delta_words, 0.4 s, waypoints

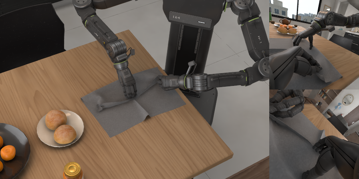R 39 1478 1323, 2 100 -3, 50 -3 -87, 66, tips 11 -4 104, 18 75 106, 3 74 106, -11 75 103, -23 76 91. L 180 1455 1385, -36 59 72, 92 10 38, 0, tips 13 -34 106, 19 -45 106, 3 -40 105, -10 -38 103, -23 -40 92. Camera 1490, 3 74 67, 100 -4 0

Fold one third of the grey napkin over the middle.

R right 3 down 2 near 5 tipaway 0 open 7t502500501i500504500m500503499r500501499l500502499 L right 3 near 6 open 1t501484494i498510496m501504498r500499500l500500500
